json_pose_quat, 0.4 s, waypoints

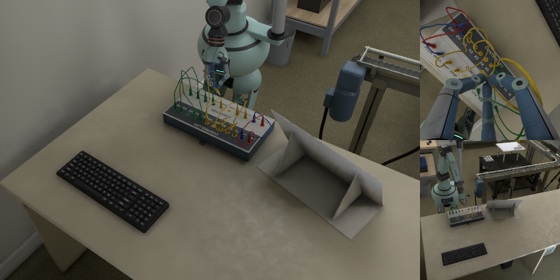R 336 154 224, 31 13 -94, 36 -93 -1, 7, tips 0 -18 147, 9 -2 142, -8 -2 141. Base. Camera 1334 813 1147, -58 -39 -71, -56 83 0
{"arm": {"position": [0.336, 0.154, 0.224], "rotation": [0.038, -0.969, -0.177, -0.169], "gripper": 0.007, "thumb": [0.000, -0.018, 0.147], "index": [0.009, -0.002, 0.142], "middle": [-0.008, -0.002, 0.141]}, "base": [0.000, 0.000, 0.000]}

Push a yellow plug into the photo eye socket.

{"arm": {"position": [0.297, 0.173, 0.196], "rotation": [-0.155, -0.925, -0.306, -0.163], "thumb": [0.000, -0.016, 0.146], "index": [-0.008, -0.004, 0.132], "middle": [0.010, -0.005, 0.130]}}
